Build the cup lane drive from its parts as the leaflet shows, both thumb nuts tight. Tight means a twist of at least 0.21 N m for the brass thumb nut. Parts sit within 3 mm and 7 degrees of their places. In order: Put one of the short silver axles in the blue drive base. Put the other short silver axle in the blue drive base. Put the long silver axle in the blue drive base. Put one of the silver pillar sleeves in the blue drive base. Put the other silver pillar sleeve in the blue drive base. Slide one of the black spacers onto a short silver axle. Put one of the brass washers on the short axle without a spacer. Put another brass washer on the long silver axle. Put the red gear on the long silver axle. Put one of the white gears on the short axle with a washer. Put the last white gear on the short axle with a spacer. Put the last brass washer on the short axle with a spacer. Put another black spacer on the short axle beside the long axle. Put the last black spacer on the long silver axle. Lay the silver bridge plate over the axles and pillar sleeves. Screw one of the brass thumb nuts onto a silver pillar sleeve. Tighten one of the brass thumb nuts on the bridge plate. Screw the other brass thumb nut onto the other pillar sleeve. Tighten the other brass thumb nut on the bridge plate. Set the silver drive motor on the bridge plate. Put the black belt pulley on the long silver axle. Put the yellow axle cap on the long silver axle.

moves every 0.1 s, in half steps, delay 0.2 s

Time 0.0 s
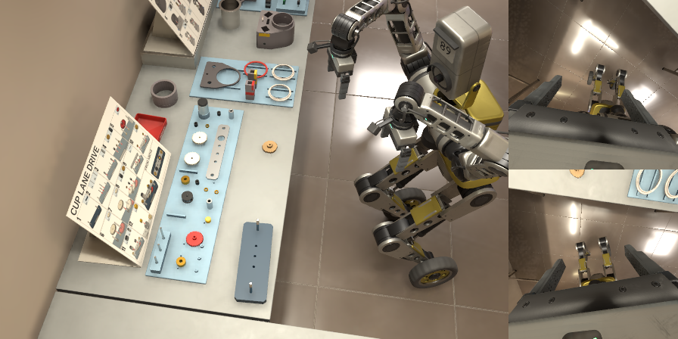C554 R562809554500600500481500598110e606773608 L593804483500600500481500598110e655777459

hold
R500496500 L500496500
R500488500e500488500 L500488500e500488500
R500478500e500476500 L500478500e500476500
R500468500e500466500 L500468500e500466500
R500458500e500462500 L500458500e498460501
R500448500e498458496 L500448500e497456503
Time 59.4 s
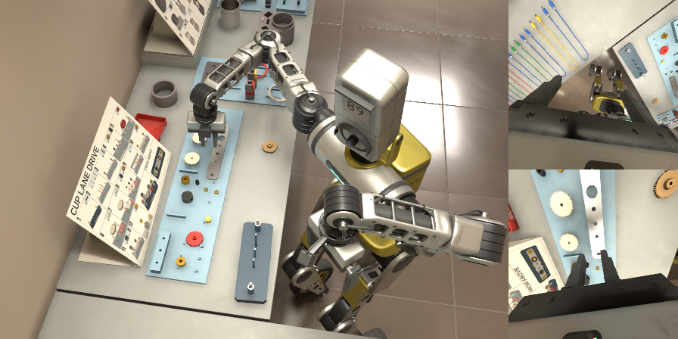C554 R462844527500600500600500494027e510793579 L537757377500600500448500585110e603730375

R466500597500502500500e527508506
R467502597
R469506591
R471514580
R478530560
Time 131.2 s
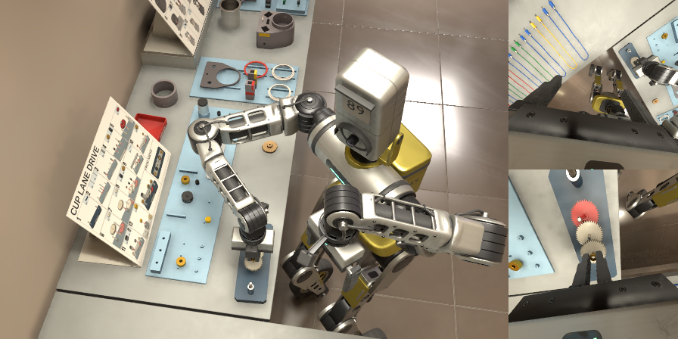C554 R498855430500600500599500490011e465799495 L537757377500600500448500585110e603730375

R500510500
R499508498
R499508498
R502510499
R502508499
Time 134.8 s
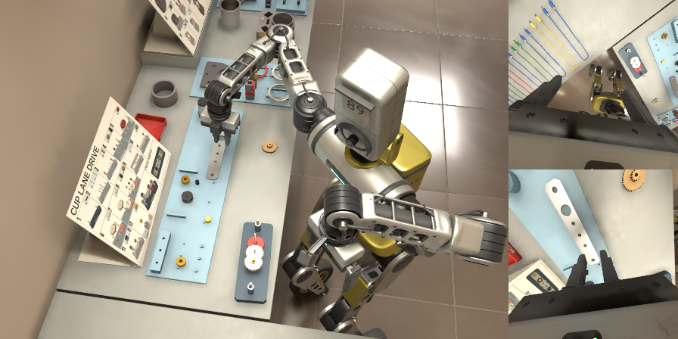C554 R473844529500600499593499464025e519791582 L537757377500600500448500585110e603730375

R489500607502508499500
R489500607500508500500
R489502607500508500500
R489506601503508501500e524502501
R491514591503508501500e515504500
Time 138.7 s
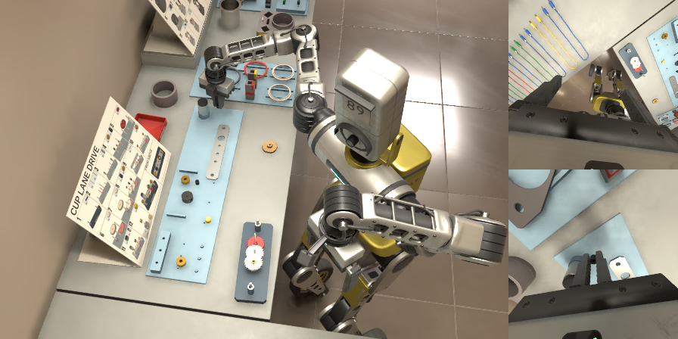C554 R468857579500600500587500451011e539792585 L537757377500600500448500585110e603730375

R510458415500494500500e491498499
R511484399499492498500e483504501
R511498393499490498500e472502501
R511500393497490499500e462500499
R513500392498492501500e453502496
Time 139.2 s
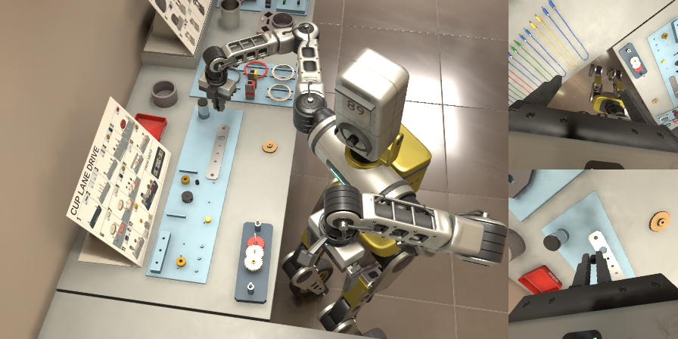C554 R470844559500600501590500456011e538790585 L537757377500600500448500585110e603730375

R513500392500492500500e441502495
R513500392500490500500e431502492
R515502393497490499500e420502482
R518500394497492499500e414504476
R520500394498492501500
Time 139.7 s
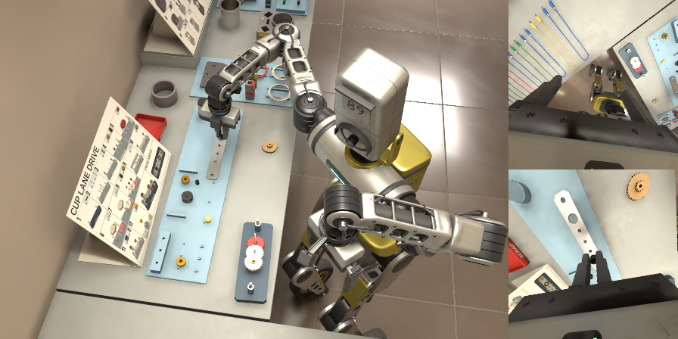C554 R474844526500600501594500466011e519791582 L537757377500600500448500585110e603730375

R522500393500492500500
R522500395499492498500
R525500396497490499500
R527500395498490501500
R530500396500492500500e403504400
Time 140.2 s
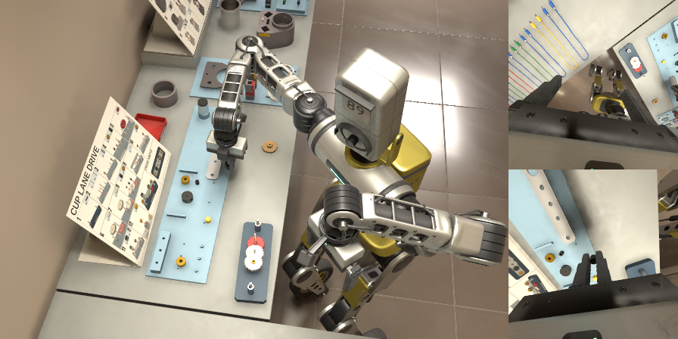C554 R481844496500600500596500474011e490792568 L537757377500600500448500585110e603730375

R530500396500492500500e413500389
R532500397498492501500e428498383
R535500398498492501500e443504377
R532500397499490498500e454504378
R532502397499490498500
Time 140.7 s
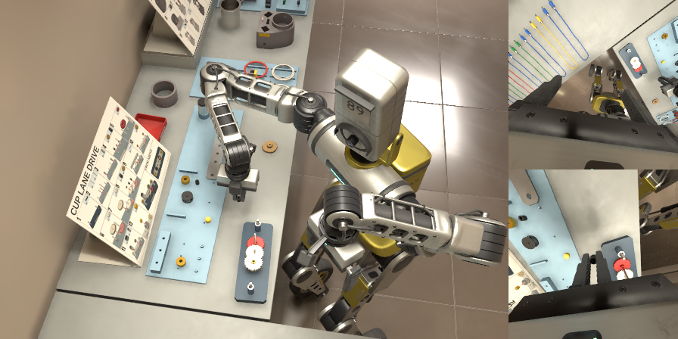C554 R488844470499600501598501480011e471793543 L537757377500600500448500585110e603730375

R534502401498492501500
R532506408498492501500
R525524431
R513538455497496499500
R507540480
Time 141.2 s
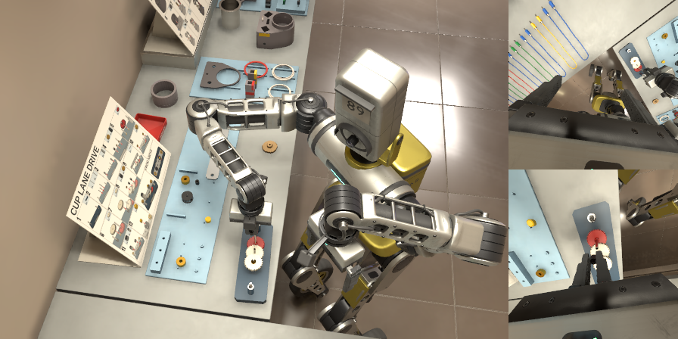C554 R497845444500600501599500489011e463794509 L537757377500600500448500585110e603730375

R502534495
R500520500
hold
hold
hold
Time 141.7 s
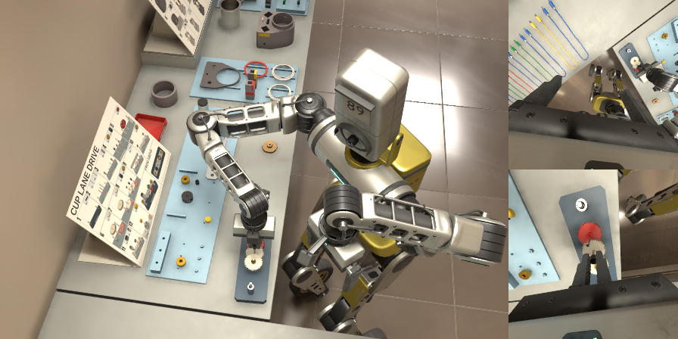C554 R498853440500600500599500490011e464799503 L537757377500600500448500585110e603730375

R500502500
R500504500
R501508502
R501510502501500502500
R500510500
R499508498
R500510500
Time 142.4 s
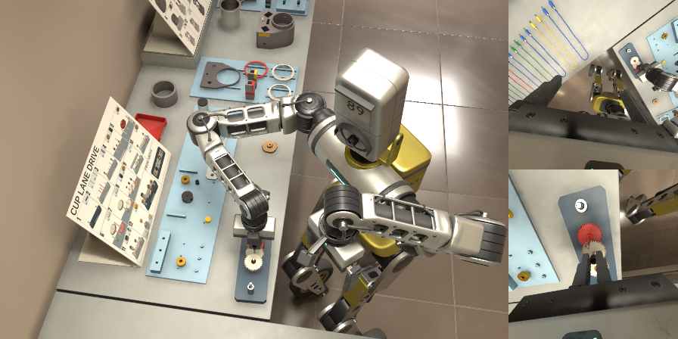C554 R499855440500600500599500490011e464800503 L537757377500600500448500585110e603730375

R500514500
R500518500
R501500502502500499500
hold
hold
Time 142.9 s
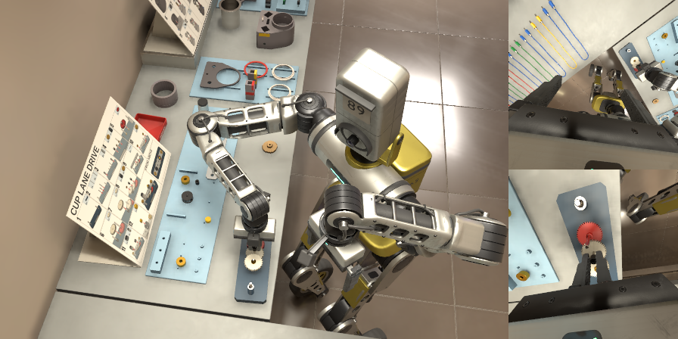C554 R499857439499600500599501490011e464801502 L537757377500600500448500585110e603730375

hold
hold
hold
R502492504501500497500
R502486504
R501490502
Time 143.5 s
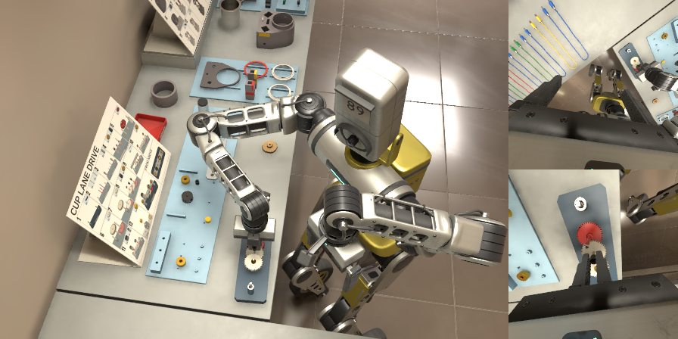C554 R499855440500600500599500490011e464800502 L537757377500600500448500585110e603730375

R500496500
hold
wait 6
R499502498
R499506498
R500508500
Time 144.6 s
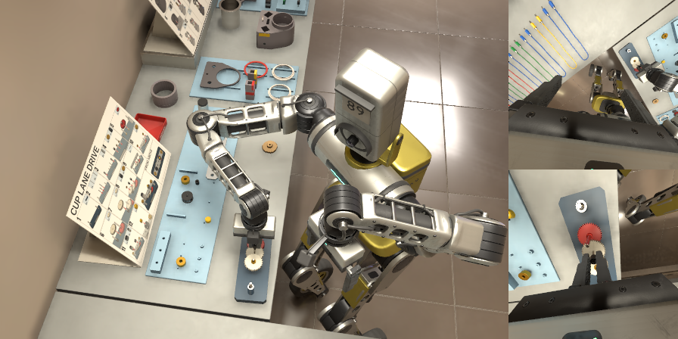C554 R499853440500600500599500490011e464799503 L537757377500600500448500585110e603730375

R500508500
R500510500
R500510500
R499510498
R501510497
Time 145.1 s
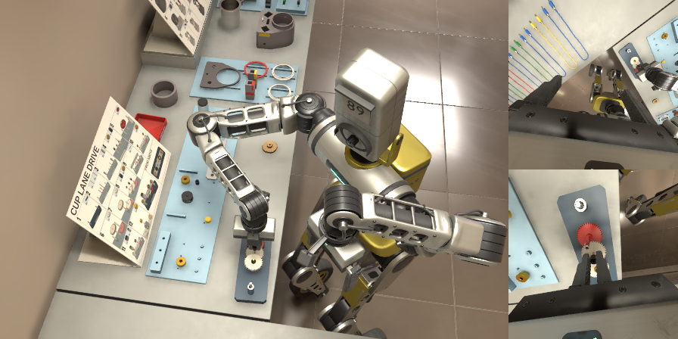C554 R499856440500600500599500490011e464801503 L537757377500600500448500585110e603730375

R501510497
R500510500
R500510500
R500510500
R500510500
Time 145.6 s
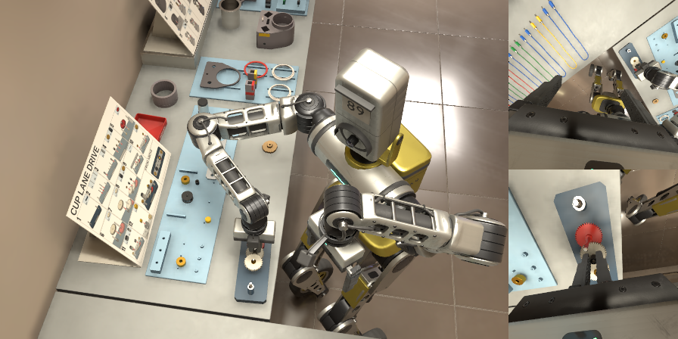C554 R499859439500600500599500490011e464802502 L537757377500600500448500585110e603730375

R500510500
R500508500
hold
hold
R500502500500500500510
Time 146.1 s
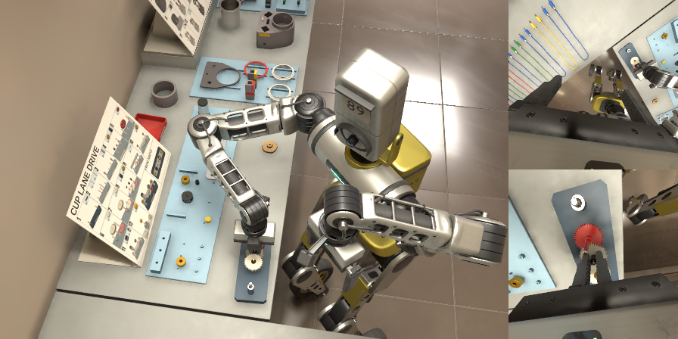C554 R499861439500600500599500490011e464803502 L537757377500600500448500585110e603730375

hold
hold
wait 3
R500478500500500500504
R498456501500498500500
R495434509500496500500
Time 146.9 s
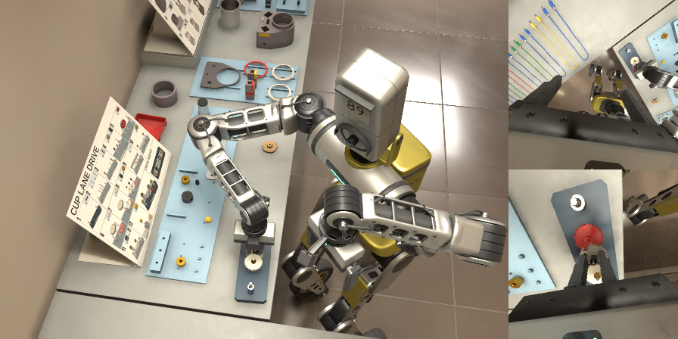C554 R499861439500600500599500490021e464802502 L537757377500600500448500585110e603730375

R485422522500492500500
R466444547500484500500
R448474572500474500500
R441492586500470500500
R439500587500470500500
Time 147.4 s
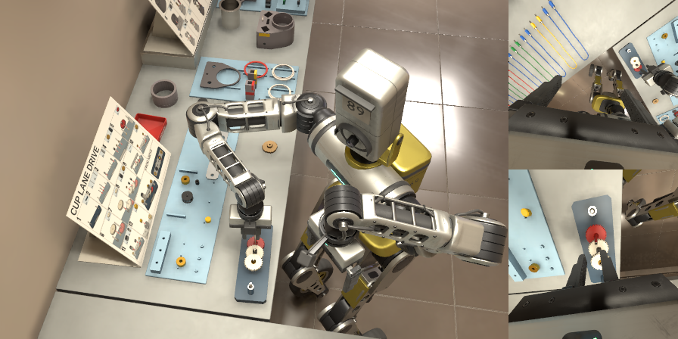C554 R495845445500600500600500497025e463795510 L537757377500600500448500585110e603730375

R438502585502468499500
R438500585503468501500
R441500586501470502500
R441500586500470500500
R438500585500468500500
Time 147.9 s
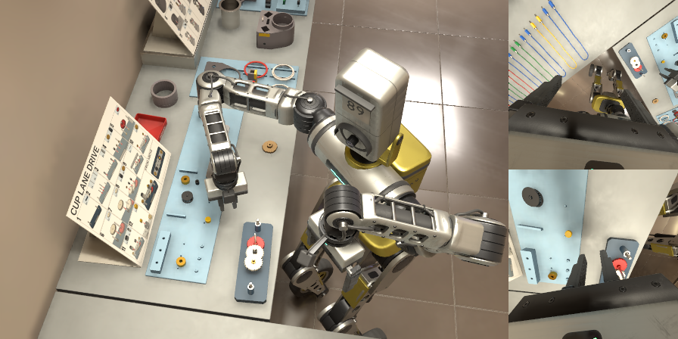C554 R478844469500600500597500526025e469795540 L537757377500600500448500585110e603730375

R438502585503468501500
R440508584503470501500
R444518578500470500500
R456532565500476500500
R468546546501484502500
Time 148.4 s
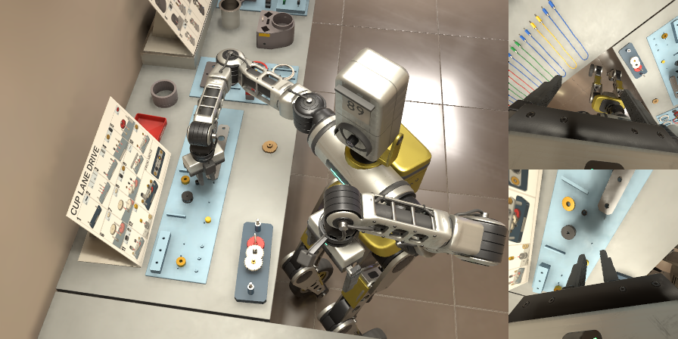C554 R460845495500600500583500555025e485794563 L537757377500600500448500585110e603730375

R478558529501488502500
R487560516500492500500
R495550509
R497536503
R500518500
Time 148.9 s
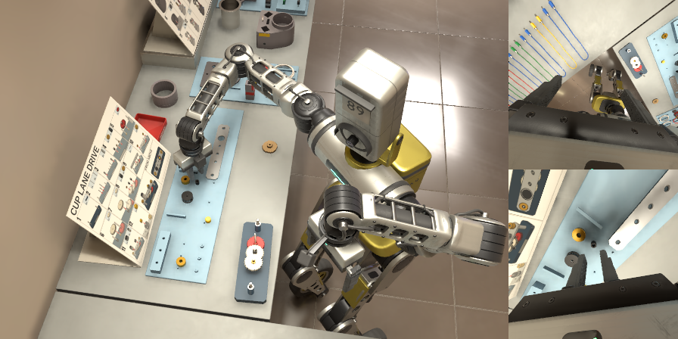C554 R453858504500600500576500565025e488795566 L537757377500600500448500585110e603730375

R500506500
hold
hold
R501508502
R502516504
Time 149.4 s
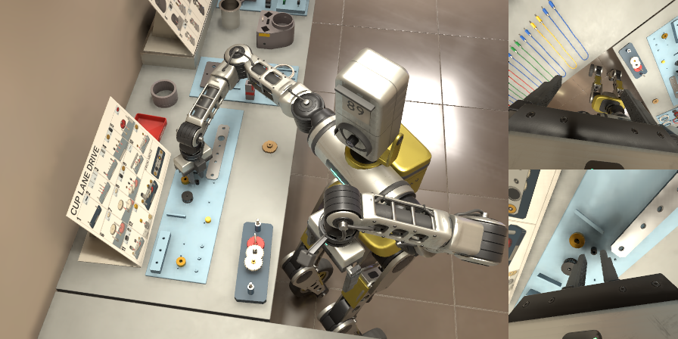C554 R453863505500600500576500566025e488796566 L537757377500600500448500585110e603730375

R499520503
R498522501
R500520500
R500514500
R500508500
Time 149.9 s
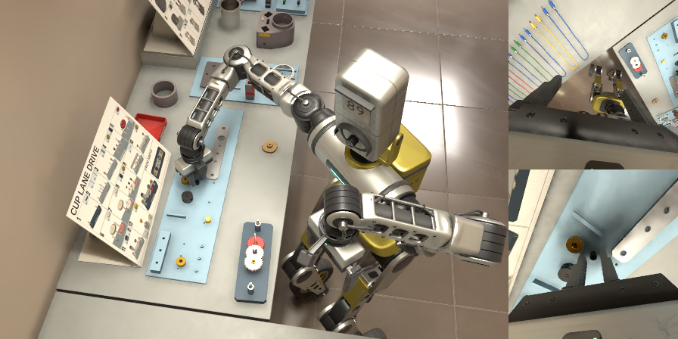C554 R453868505500600500576500565025e488797566 L537757377500600500448500585110e603730375

hold
hold
hold
R500500500500500500474
hold
hold
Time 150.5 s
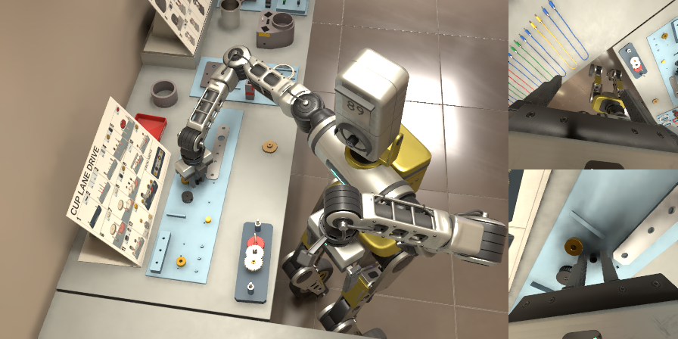C554 R453869505500600500576500565025e488797566 L537757377500600500448500585110e603730375

hold
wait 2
R500480500
R502458499
R504434494500502500500
R508416488502504499500
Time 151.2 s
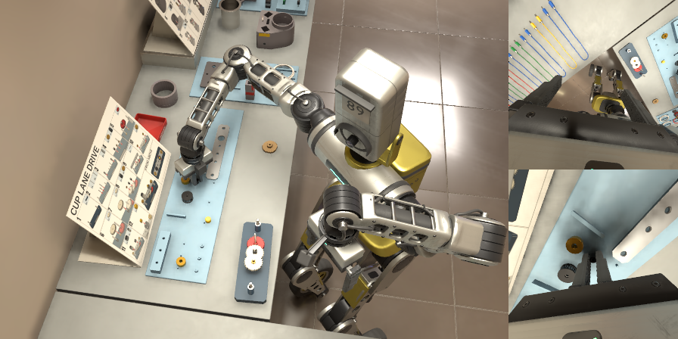C554 R453866505500600500576500565011e488797566 L537757377500600500448500585110e603730375

R519412474502508499500
R534424457500514500500e482486484 Le499500498
R547450441500522500500
R556472428500526500500
R561490424499528498500
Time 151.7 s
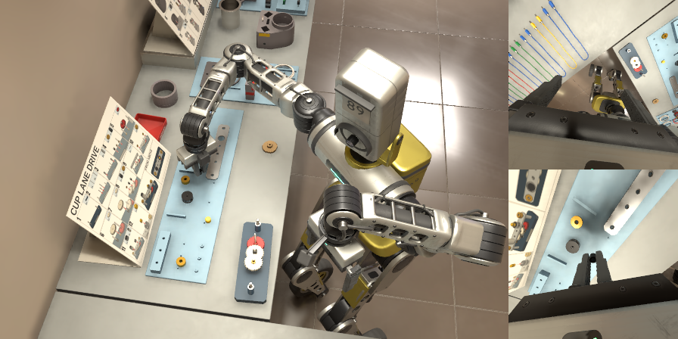C554 R460844496499600500583500556011e485793563 L537757377500600500448500585110e603730375

R562496421499528498500
R564500420499528498500
R562502421500528500500e452498423
R562502421500530500500e454494413
R562500421498530501500
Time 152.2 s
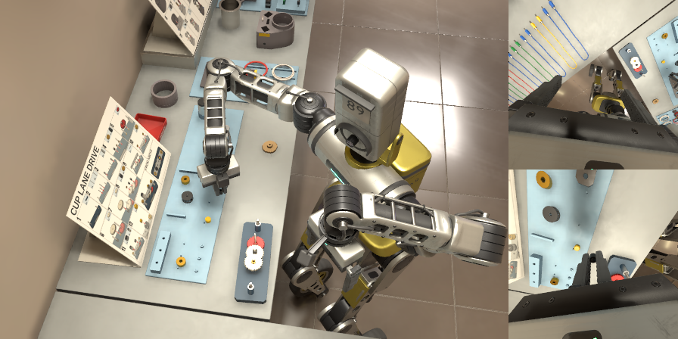C554 R476843476500600501594500535011e474794550 L537757377500600500448500585110e603730375

R562500421497528499500
R560500422499528498500
R557506430500526500500
R548512440500522500500
R533516460497516499500
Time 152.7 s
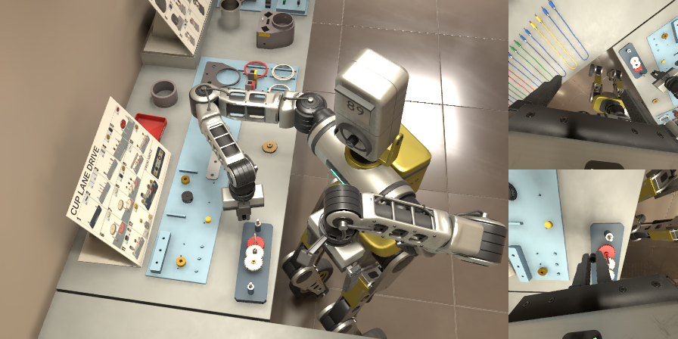C554 R493843455500600501600500509011e464794523 L537757377500600500448500585110e603730375

R517518478497508499500
R505512491
R500504500500502500500
hold
R500500500
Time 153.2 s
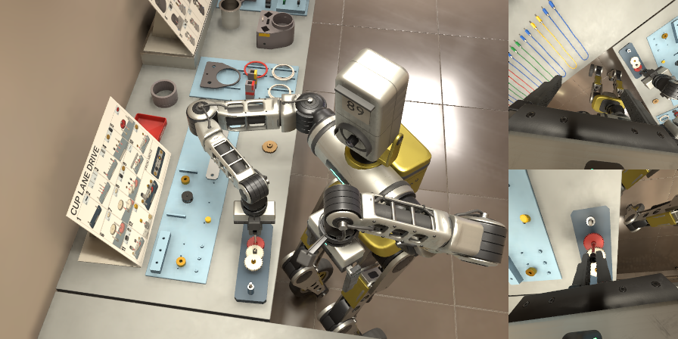C554 R499847447500600500600500499011e463796509 L537757377500600500448500585110e603730375

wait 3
R501504502
R499506503
R499508503
R501510502
R500510500
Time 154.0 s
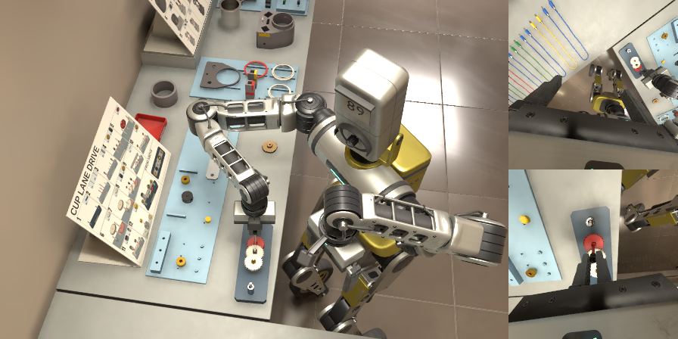C554 R499848447500600500600500498011e463797510 L537757377500600500448500585110e603730375

R500510500
R502510499
R504510500
R504510500
R502510499
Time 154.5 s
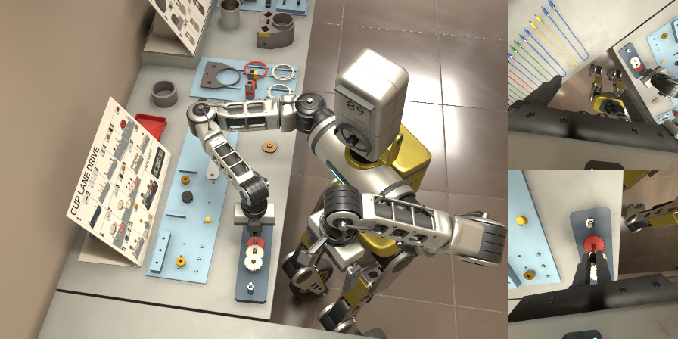C554 R499850447500600500600500498011e463798510 L537757377500600500448500585110e603730375

R500510500
R500510500
R500508500
R500508500
R500510500
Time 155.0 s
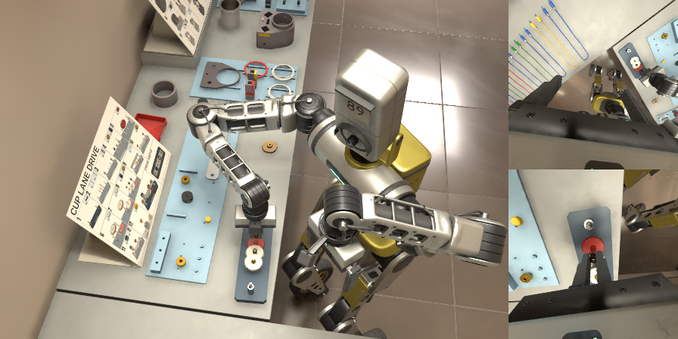C554 R499853447500600500600500498011e463800510 L537757377500600500448500585110e603730375

R500510500
R500510500
R500510500
R500510500
R500510500
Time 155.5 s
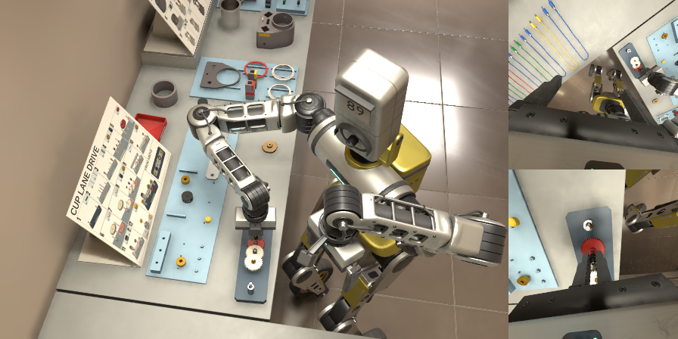C554 R499856447500600500600500498011e464801510 L537757377500600500448500585110e603730375

R498510501
R500510500
R500510500
R500510500
R500510500
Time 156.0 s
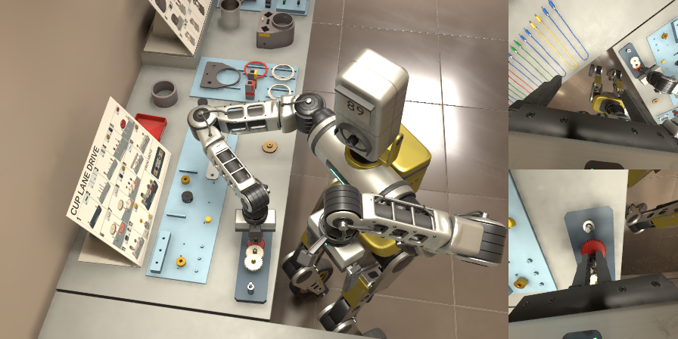C554 R499859447500600500600500498011e464803510 L537757377500600500448500585110e603730375

R500508500
R500504500
hold
hold
R500502500500498500510
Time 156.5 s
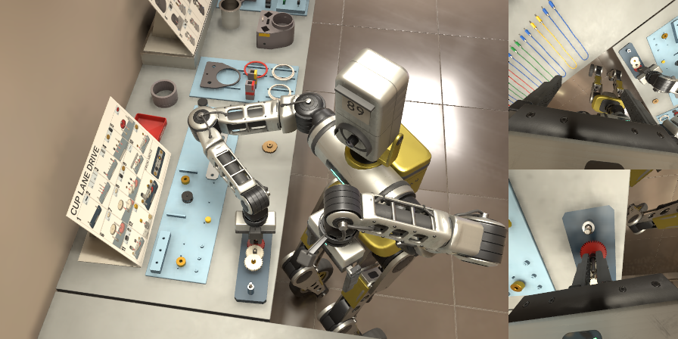C554 R499861447500600500600500498011e464804510 L537757377500600500448500585110e603730375

hold
hold
hold
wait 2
R500478500500500500531
R501456502e497472499
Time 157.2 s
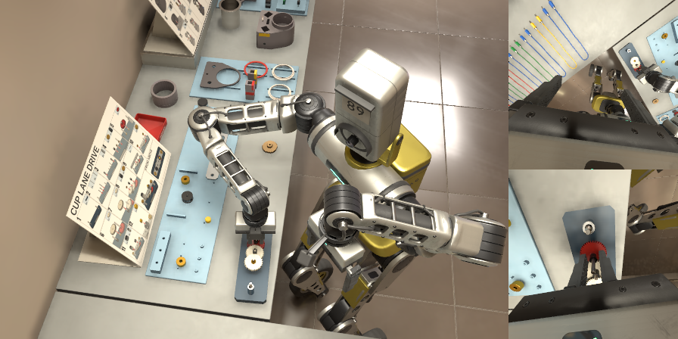C554 R499861447500600500600500499021e464804510 L537757377500600500448500585110e603730375

R496432511e497458508
R491422524501502502500e496456526
R481444556500504500500e503468564
R469474585500504500500
R464492600500504500500
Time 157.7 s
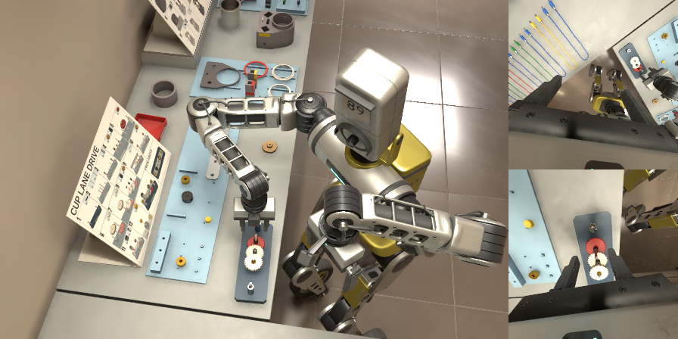C554 R498846451500600500600500498052e463796513 L537757377500600500448500585110e603730375

R464500600502504499500
R466502599502506499500
R466500599
R467500601500504500500
R464500600502506499500
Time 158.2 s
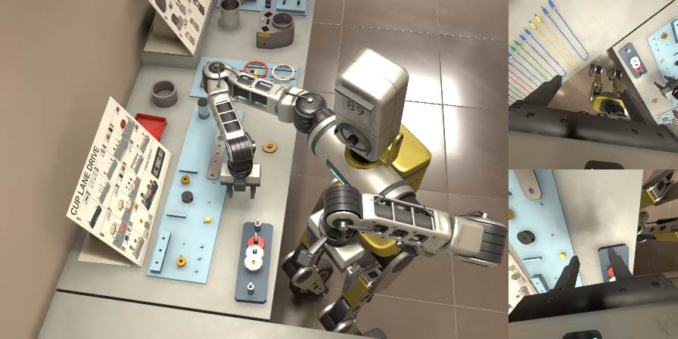C554 R488844478500600500600500494052e472794546 L537757377500600500448500585110e603730375

R464500600503506501500
R464502600501504502500
R464500600500504500500
R464500600502506499500e590494547
R466504597e580500533
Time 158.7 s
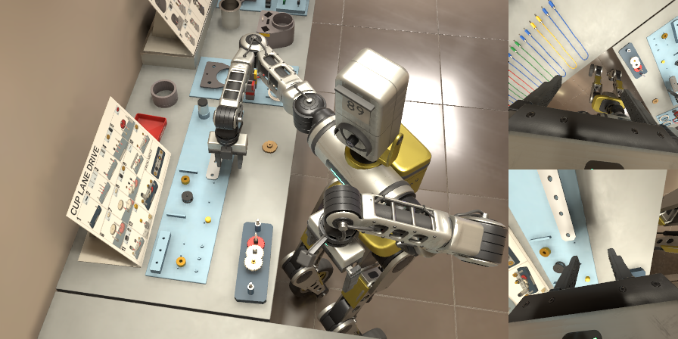C554 R479844507500600499599500489052e498792574 L537757377500600500448500585110e603730375

R467510595501504502500e574498525
R472526582501504502500e555496516
R479540563502504499500
R483552542
R489558526
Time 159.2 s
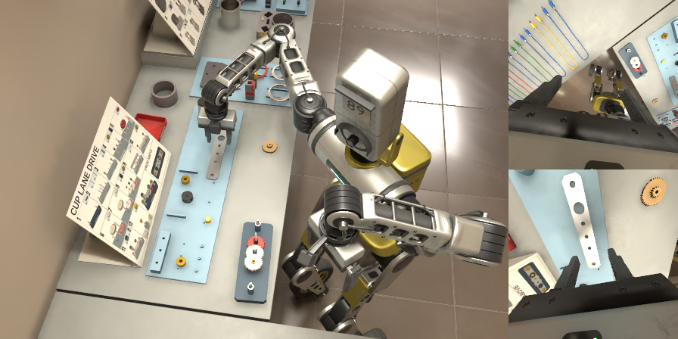C554 R470848531500600500599500485052e520790583 L537757377500600500448500585110e603730375

R496550515
R498536505
R500518500
hold
R502500499
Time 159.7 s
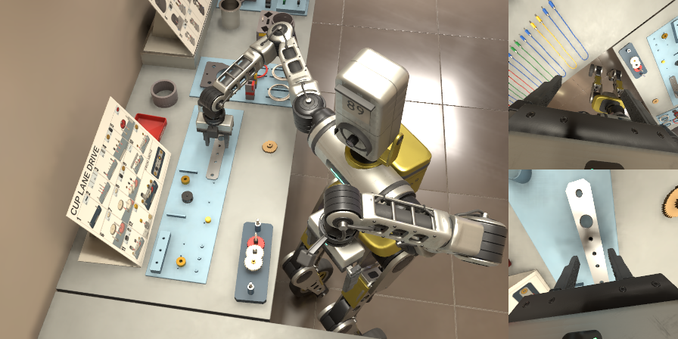C554 R468861537500600500599500484052e521789583 L537757377500600500448500585110e603730375

hold
hold
R499510503
R500522504
R499532503
R500534500
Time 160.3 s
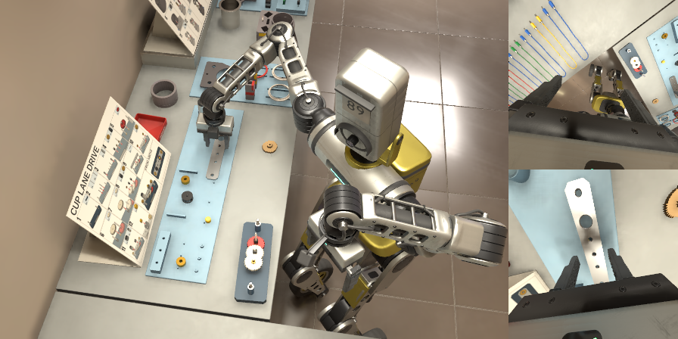C554 R468862537500600500599500484052e521789583 L537757377500600500448500585110e603730375

R502528499
R500518500e498510501
R500508500498500501500e499510498
R500502500
hold
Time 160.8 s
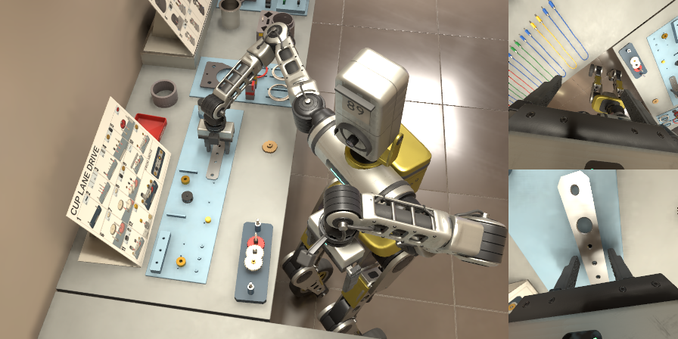C554 R468870537500600500599500484052e519790582 L537757377500600500448500585110e603730375

hold
R500500500500500500460
R500500500500500500460
R500500500500500500461
hold
